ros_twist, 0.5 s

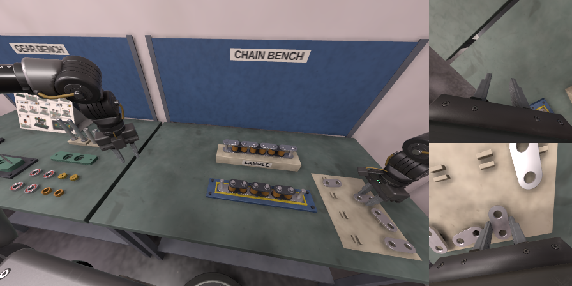R 537 -518 20, 0 -1 -100, 100 6 0, 36. L 431 404 171, 0 0 -100, 68 -73 0, 39. Base. Camera 133 17 561, 74 15 -66, 20 -98 0

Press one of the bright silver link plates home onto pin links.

right_twist: {linear: {x: -0.005, y: 0.037, z: 0.070}, angular: {x: 0.00, y: 0.00, z: 0.00}}
right_gripper: {position: 0.000}
left_twist: {linear: {x: 0.000, y: 0.000, z: 0.000}, angular: {x: 0.00, y: 0.00, z: 0.00}}
left_gripper: {position: 0.039}
cmd_vel: {linear: {x: 0.000, y: 0.000}, angular: {z: 0.000}}
